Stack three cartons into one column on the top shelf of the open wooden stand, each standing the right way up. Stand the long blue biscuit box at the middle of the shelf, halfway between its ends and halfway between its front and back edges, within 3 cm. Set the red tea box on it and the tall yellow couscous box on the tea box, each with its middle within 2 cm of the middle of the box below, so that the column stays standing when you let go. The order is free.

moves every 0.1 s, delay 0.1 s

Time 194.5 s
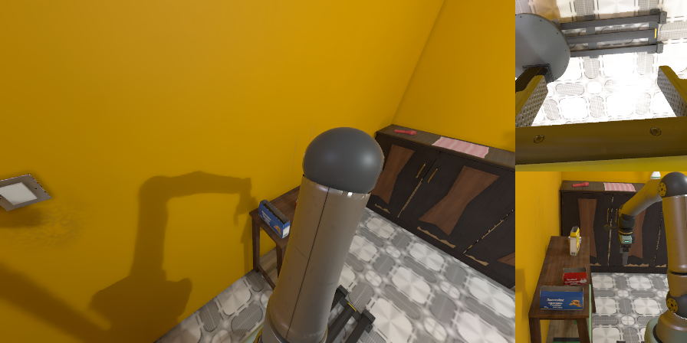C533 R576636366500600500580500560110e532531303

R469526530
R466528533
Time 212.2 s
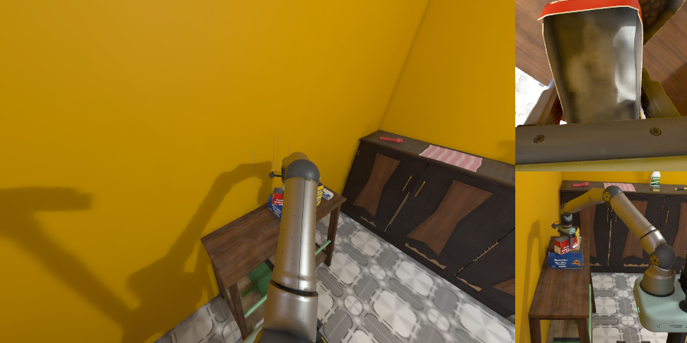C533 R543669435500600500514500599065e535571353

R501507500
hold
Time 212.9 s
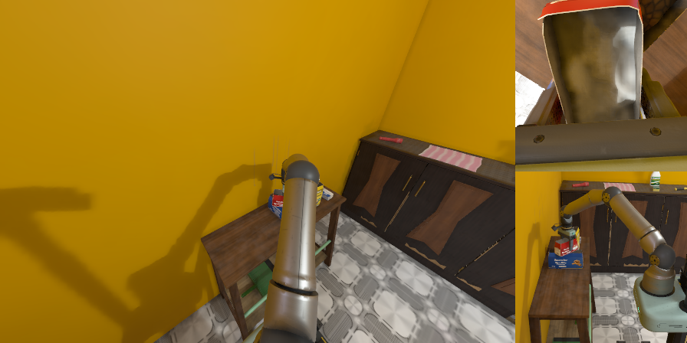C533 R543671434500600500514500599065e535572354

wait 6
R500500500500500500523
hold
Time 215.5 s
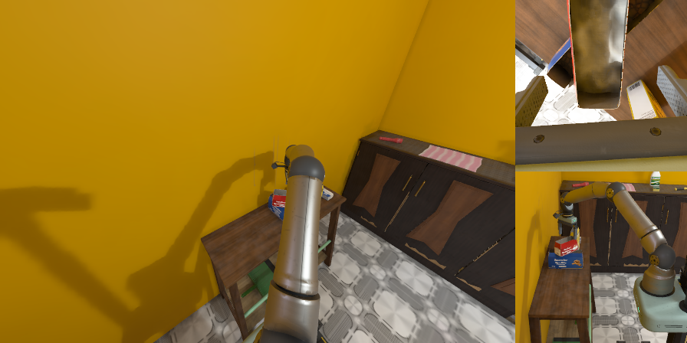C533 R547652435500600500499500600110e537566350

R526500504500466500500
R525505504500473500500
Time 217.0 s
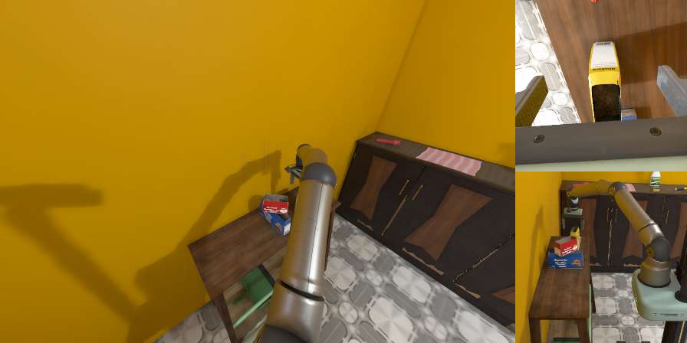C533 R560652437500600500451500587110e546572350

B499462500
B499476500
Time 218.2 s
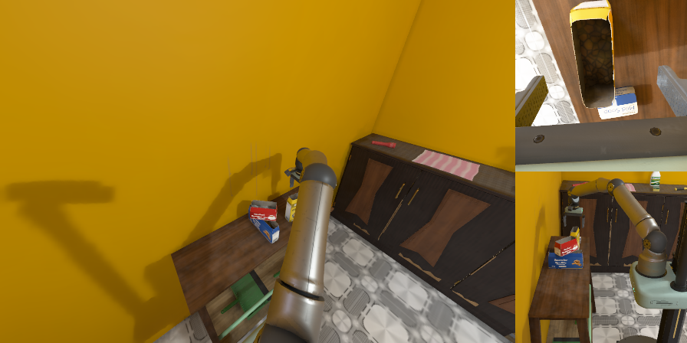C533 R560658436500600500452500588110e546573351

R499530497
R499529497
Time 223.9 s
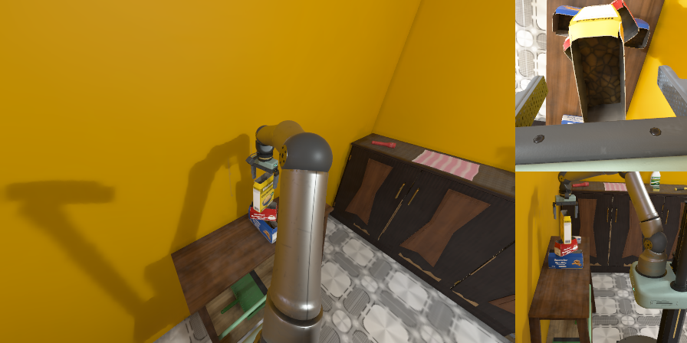C533 R511619412500600500422500562110e527540325

R502469476
R503479463
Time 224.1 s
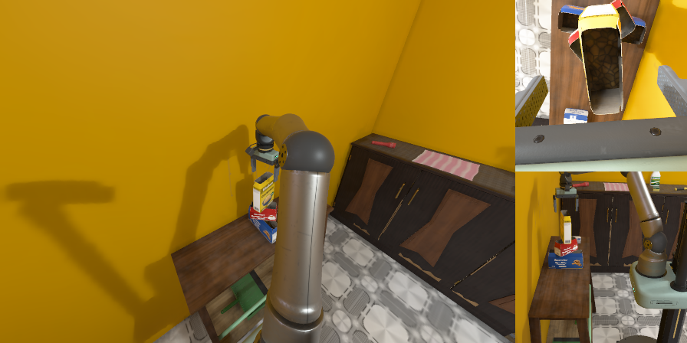C533 R511609410500600500422500562110e526538321

R505486455
R504491462
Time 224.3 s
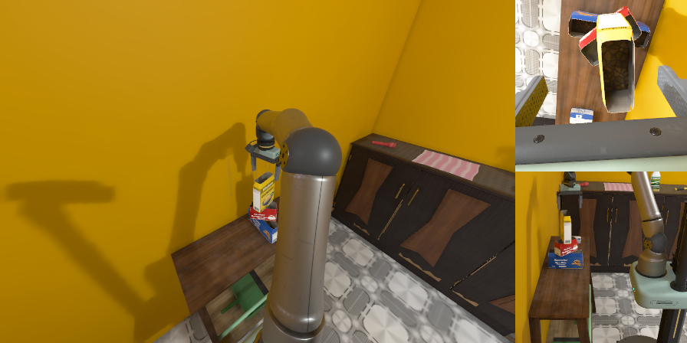C533 R512604402500600501422500562110e525534313

R502495474
R501498487
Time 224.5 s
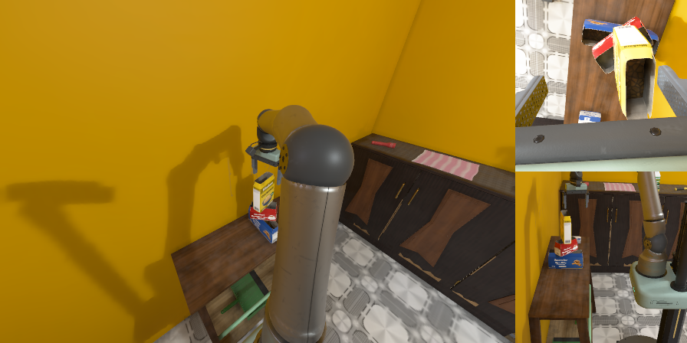C533 R513602393500600501422500562110e524530304

hold
hold
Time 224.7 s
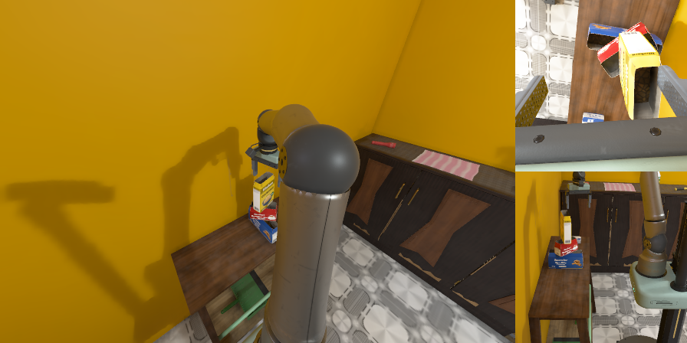C533 R513601390500600501422500562110e523529301

hold
hold
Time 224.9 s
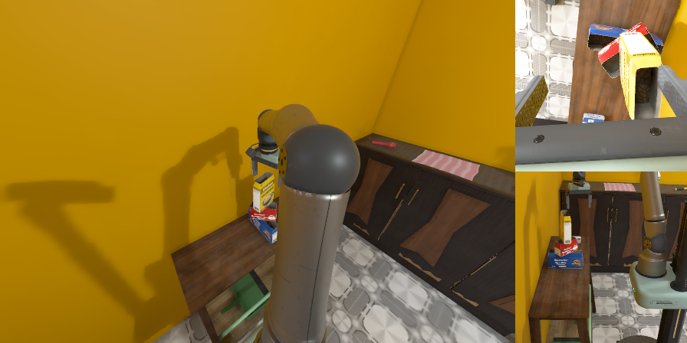C533 R513601390500600500422500562110e523529300

hold
hold
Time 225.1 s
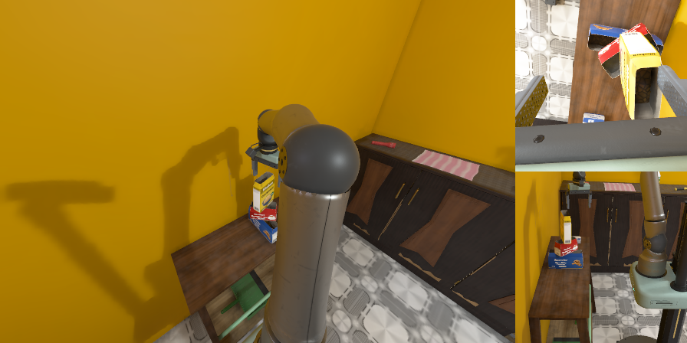C533 R513601390500600500422500562110e523529301

hold
hold
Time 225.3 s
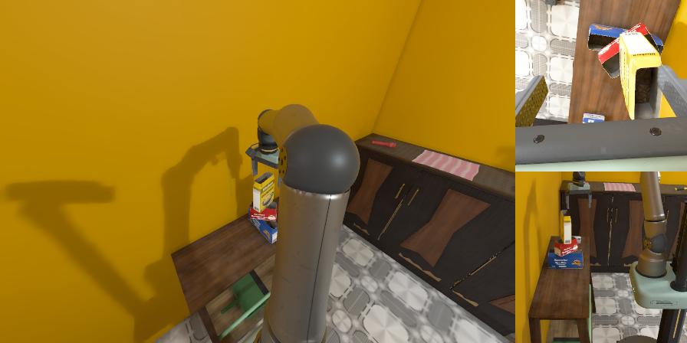C533 R513601390500600500422500562110e523529301

hold
hold
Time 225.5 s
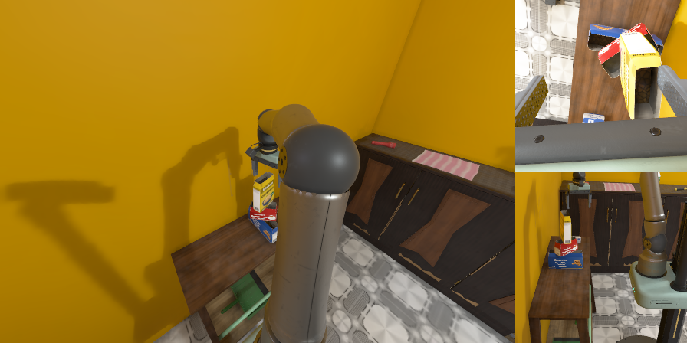C533 R513601390500600500422500562110e523529301

hold
hold
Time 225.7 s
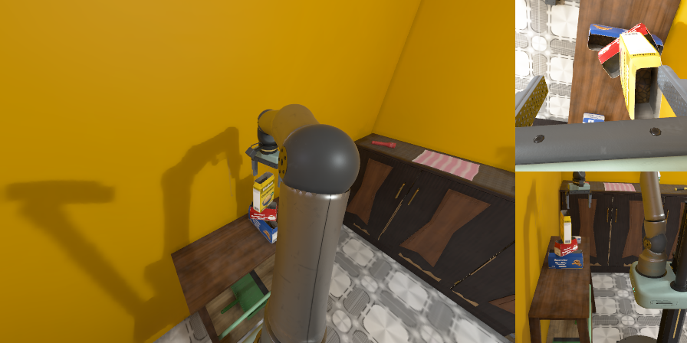C533 R513601390500600500422500562110e523529301

done
